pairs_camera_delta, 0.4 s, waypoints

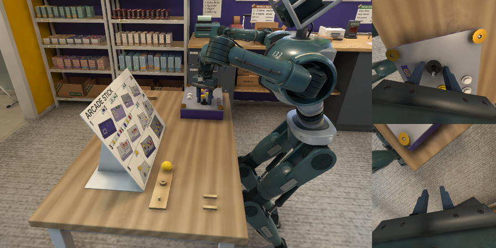R 209 -325 1504, 0 87 49, -88 -23 41, 29. L 88 -110 1230, 0 87 49, -86 -25 44, 47. Base. Camera 572, 0 -87 -49

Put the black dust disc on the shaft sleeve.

R: position x=-1 y=+1 z=+0 rotation rx=+0.0 ry=+0.1 rz=-0.2 | L: position x=+0 y=-12 z=-7 rotation rx=+0.0 ry=+0.2 rz=-0.3 | base forward=+0 left=+0 turn_left=+0.0
